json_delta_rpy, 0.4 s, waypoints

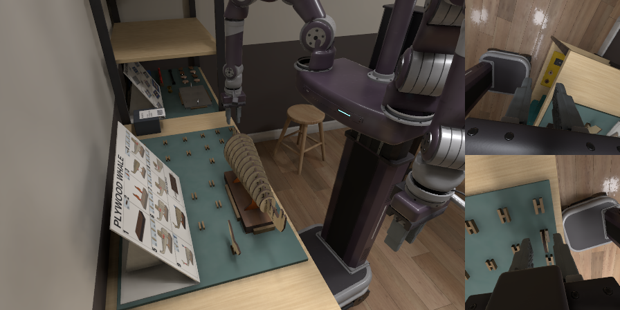R 266 -404 88, 1 0 -100, -98 18 -1, 32. L 287 398 229, 1 -1 -100, 100 0 1, 32. Base. Camera 743 583 708, -35 -73 -59, -90 44 -1

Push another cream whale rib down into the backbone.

{"right": {"position": {"x": -0.6, "y": -0.3, "z": -33.7}, "rotation": {"roll": 0.2, "pitch": 0.5, "yaw": 0.0}, "grip": 0.23}, "left": {"position": {"x": 0.2, "y": -0.3, "z": 0.1}}, "base": {"forward": 0.0, "left": 0.1, "turn_left": 0.0}}
